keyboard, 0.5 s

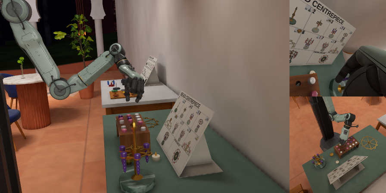R -75 325 1317, -17 95 -26, 79 -3 -61, 22, tips 19 28 149, 20 85 150, 8 53 89, -13 49 79. Camera 594, -1 23 97, 100 5 0

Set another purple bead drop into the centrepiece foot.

> a19 f49 w87 q2
